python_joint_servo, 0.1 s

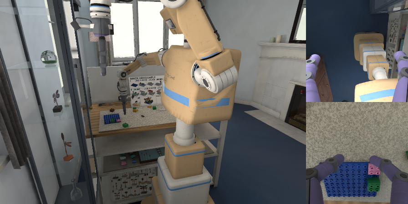R joints 71 74 -100 89 -61 -6 14, 297 -527 70, 1 -1 -100, -1 100 -1, 44, tips 0 -31 146, 0 30 146. L joints 155 -5 -145 66 -80 77 -137, 397 182 546, 4 0 -100, 0 -100 0, 126, tips 0 75 146, 0 -74 147. Torso joints 582. Base. Camera 375 785 641, -22 -91 -35, -97 24 -1
right.servo_j([1.239, 1.294, -1.747, 1.561, -1.061, -0.097, 0.245])
right.gripper.move(0.044)
right.move_thumb(0.000, -0.031, 0.146)
right.move_index(0.000, 0.030, 0.146)
left.servo_j([2.704, -0.079, -2.525, 1.157, -1.402, 1.352, -2.383])
left.gripper.move(0.126)
left.move_thumb(0.000, 0.075, 0.146)
left.move_index(0.000, -0.074, 0.147)
torso.move(0.582)
base.move(0.000, 0.000, 0.000)

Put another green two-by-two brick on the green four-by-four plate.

right.servo_j([1.181, 1.446, -1.757, 1.651, -0.992, -0.093, 0.194])
right.move_thumb(0.000, -0.030, 0.146)
right.move_index(0.000, 0.030, 0.147)
left.servo_j([2.703, -0.079, -2.526, 1.156, -1.402, 1.351, -2.383])
